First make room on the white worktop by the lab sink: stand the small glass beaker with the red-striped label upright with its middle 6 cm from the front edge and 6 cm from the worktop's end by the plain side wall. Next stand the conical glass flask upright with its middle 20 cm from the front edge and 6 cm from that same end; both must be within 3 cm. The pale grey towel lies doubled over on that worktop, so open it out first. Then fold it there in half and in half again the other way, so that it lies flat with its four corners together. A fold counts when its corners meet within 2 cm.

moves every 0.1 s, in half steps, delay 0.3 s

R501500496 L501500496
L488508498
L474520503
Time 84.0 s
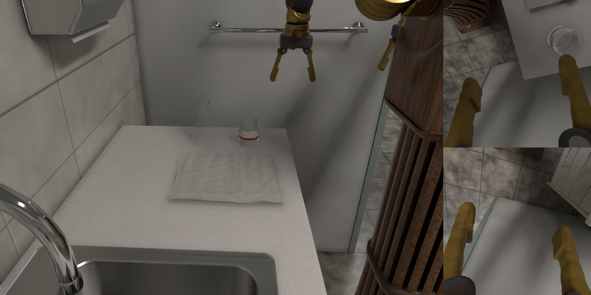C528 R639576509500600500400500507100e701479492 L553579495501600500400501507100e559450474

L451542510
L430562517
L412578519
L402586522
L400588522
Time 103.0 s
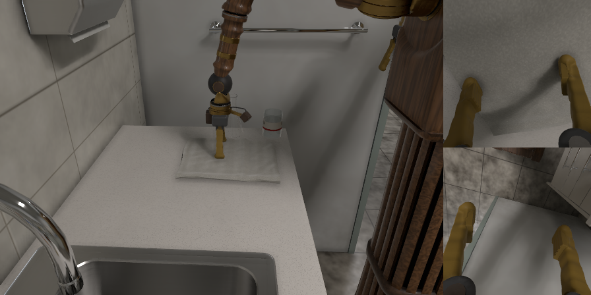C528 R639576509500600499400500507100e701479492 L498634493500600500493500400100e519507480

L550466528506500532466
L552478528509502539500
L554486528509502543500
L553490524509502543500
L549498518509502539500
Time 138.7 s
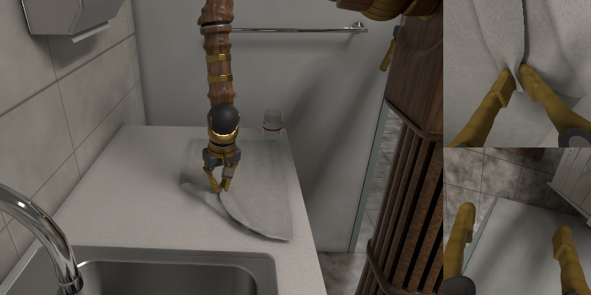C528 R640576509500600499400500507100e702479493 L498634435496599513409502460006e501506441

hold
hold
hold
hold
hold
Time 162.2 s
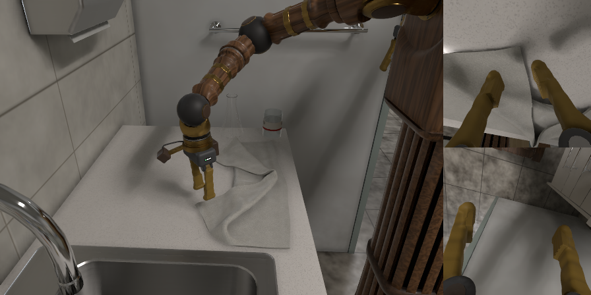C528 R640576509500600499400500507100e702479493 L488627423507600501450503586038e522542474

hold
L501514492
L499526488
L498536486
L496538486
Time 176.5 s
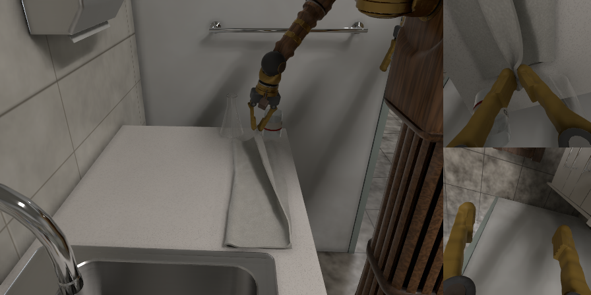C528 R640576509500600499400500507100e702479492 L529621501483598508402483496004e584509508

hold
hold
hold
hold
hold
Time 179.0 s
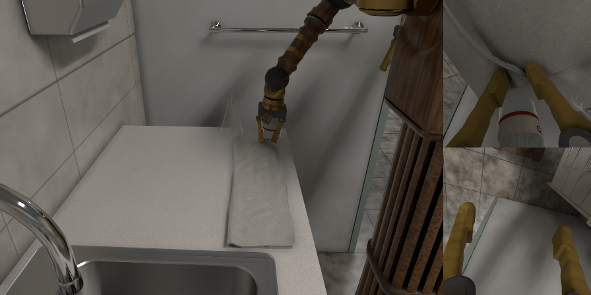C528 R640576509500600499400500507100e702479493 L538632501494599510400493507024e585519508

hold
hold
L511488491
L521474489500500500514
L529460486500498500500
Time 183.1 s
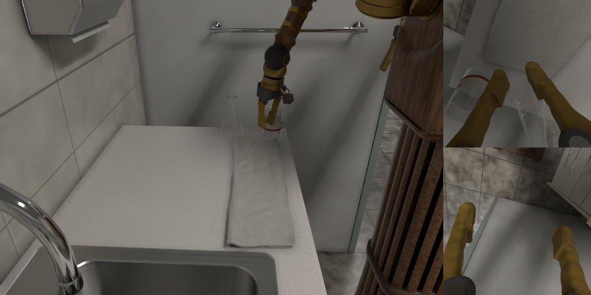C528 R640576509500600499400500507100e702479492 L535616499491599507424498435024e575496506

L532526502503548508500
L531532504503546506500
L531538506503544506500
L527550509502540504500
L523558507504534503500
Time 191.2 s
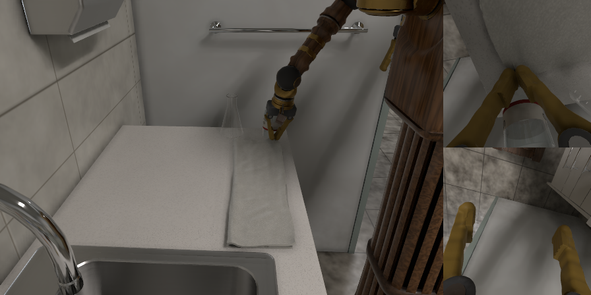C528 R640576509500600499400500507100e702479493 L543630503489598517401490492000e594518507

L433436478498488496500e436436500
L429438477500488496500e433442496
L429442477500488496500e431446492
L431450476499488494500e432454490
L435458476501486494500e434464488
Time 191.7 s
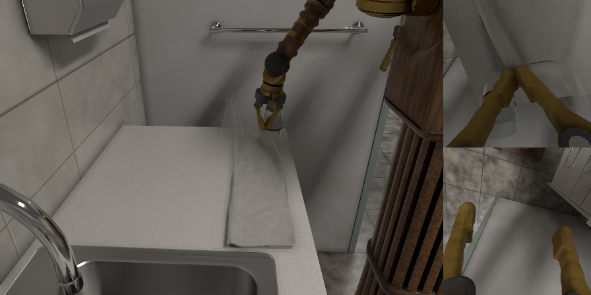C528 R640576509500600499400500507100e702479493 L532619501489599513402491485000e583507508

L449470478501488494500e450476490
L470484484
hold
hold
hold
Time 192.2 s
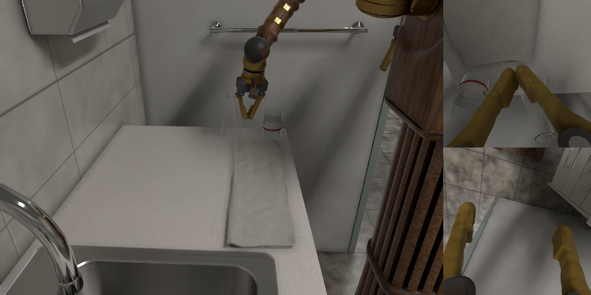C528 R640576509500600499400500507100e702479493 L518609497492599513403495476000e568498506

R501500496 L516508498500502502535
L534518500498506502500
L559532503496508502500
R501498496 L579544506497512504500
L594552509495514505500
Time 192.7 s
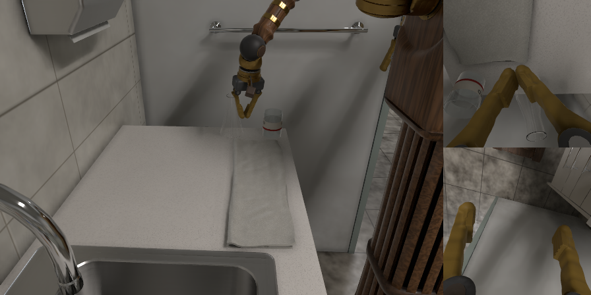C528 R640576509500600499400500507100e702479493 L517608497492599513403495475000e567497506

L602558510495516505500
L598564508495516505500e597552500
L588566507497514504500e582556496
Re505522509 L569570506498512502500e562556494
L551568504498508500500e538550495
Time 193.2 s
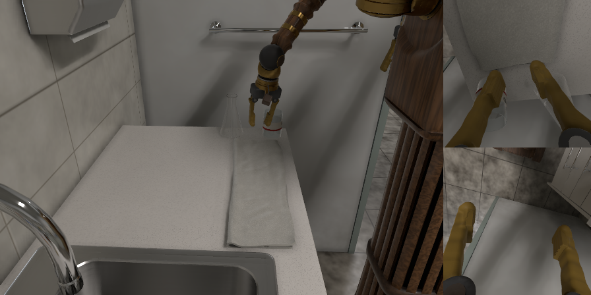C528 R640576509500600499400500507100e702479493 L532617500490599511402491483035e582504508

L532562498500506498500e512548497
L518550496
L507530493
L503516494500500500500
hold
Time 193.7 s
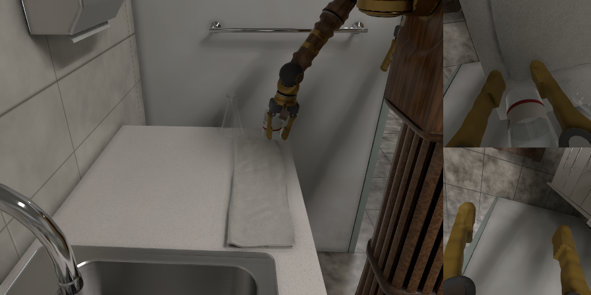C528 R640576509500600500400500507100e702479492 L545629502488599510401489491035e596516507

hold
hold
hold
L501502492
L503506492
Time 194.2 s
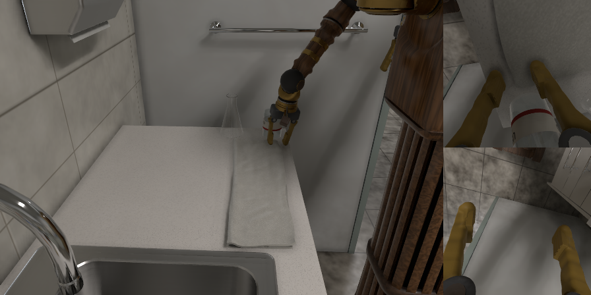C528 R640576509500600499400500507100e702479493 L546634503488599510401489492035e596520506

L503508492
L503510492
L501510494
L501510494
L501510494
R501500496 L501498494
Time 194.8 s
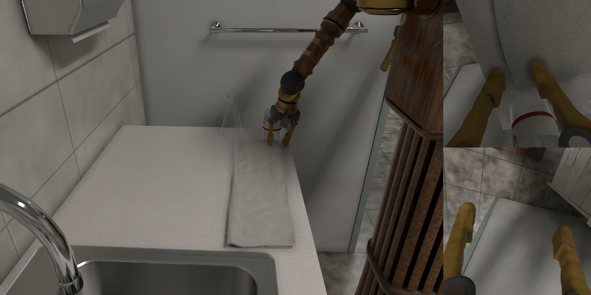C528 R640576509500600499400500507100e702479493 L546635502488599510401489492035e596521506

hold
hold
hold
hold
hold
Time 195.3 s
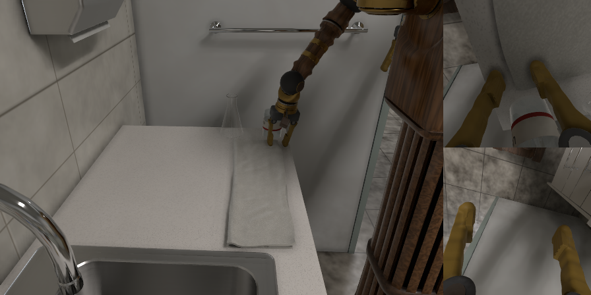C528 R641576509500600499400500507100e702479493 L546635502488599510401489492035e596521506

L497504492500500502500
L493506493499500504489
L489506491
L487504492498500502479
L487504492500500500500
L489504491500500500493
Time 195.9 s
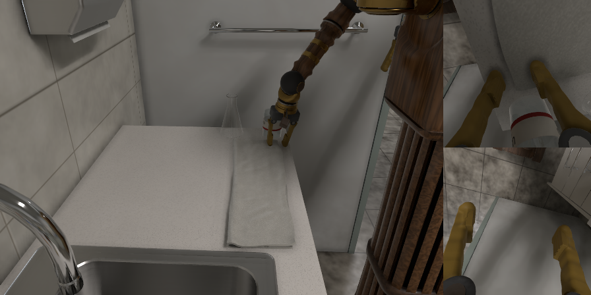C528 R641576509500600499400500507100e702479493 L546635502487599510401488492035e596521506

L491504491500500500494
L495504493
L497504492
L497500492
L493480493
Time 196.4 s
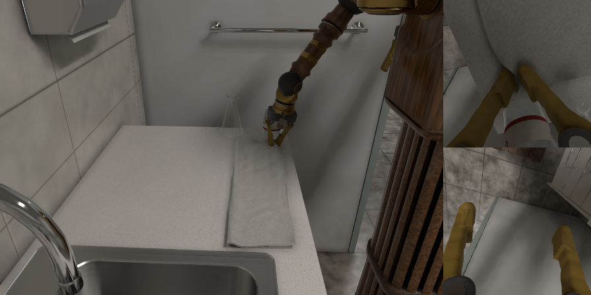C528 R641576509500600500400500507100e702479493 L543636502485598510401486492005e595522506

L491462491
L491462491
hold
hold
hold
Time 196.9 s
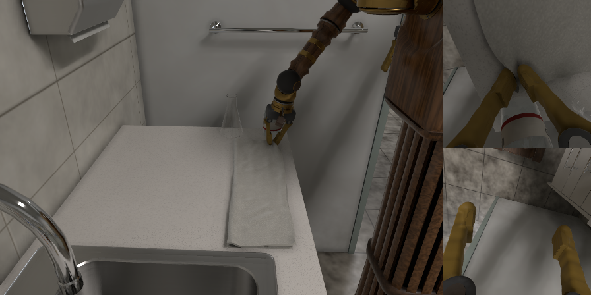C528 R641576509500600499400500507100e702479493 L541633502485598510401486492004e594520507

hold
hold
L491482491502496498500
L474462489501492496500
L454440488503490494500e444444507
L442430485503488494500e432436504
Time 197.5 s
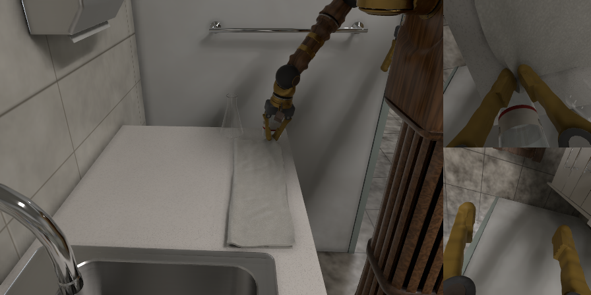C528 R641576509500600499400500507100e702479493 L541630502485598510401486492004e594517507

L429426481503486494500
L423428477501486494500
L420436476501484494500
L422448473501484494500
L430462472501484494500
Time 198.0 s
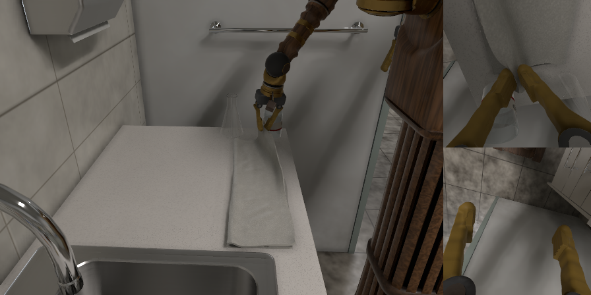C528 R641576509500600499400500507100e702479493 L532619501488599511402489485004e584508508

L442472475501486494500
L463482480
hold
hold
hold
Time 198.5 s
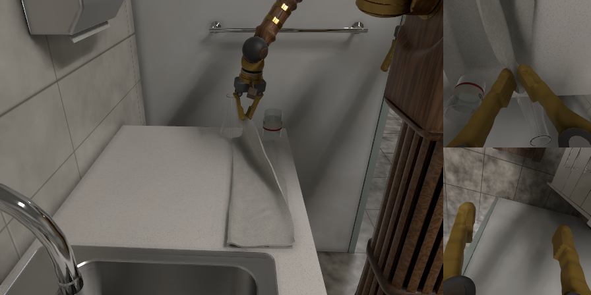C528 R641576509500600499400500507100e702479493 L517609497491599511403494475004e566497506

hold
hold
hold
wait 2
L485492492500496498500e502506502
L472486489e490500497
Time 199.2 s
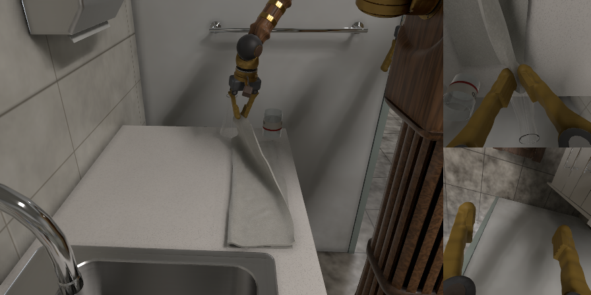C528 R641576509500600499400500507100e702479493 L514608496491599511404494473004e564496505

L477494493500498498500e496506500
L498514498500504500500
L527536507499512504500
L550554514499516508500
L562564516497518508500
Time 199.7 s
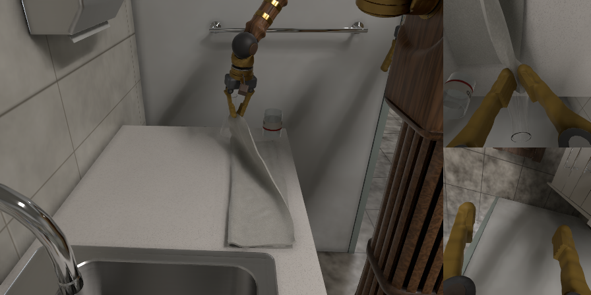C528 R641576509500600500400500507100e702479493 L511607495492599510404495472004e562495504

L568570514497518506500
L568570512497516506500
L566566510497516504500
L563560506498512502500
L559552503498510500500
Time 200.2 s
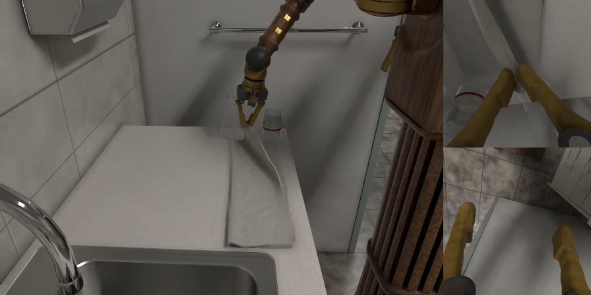C528 R641576509500600499400500507100e702479493 L520618499488599510402490482004e571504507

L552546500500506500500
L544538499500506500500
L532526496
hold
hold
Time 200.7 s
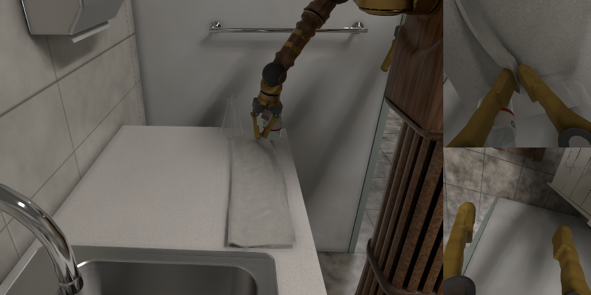C528 R641576509500600500400500507100e702479493 L532629502487599510401487490004e583515508

hold
hold
L507506489500500498500
L510510487e502506500
L514516486500500496500e502508500
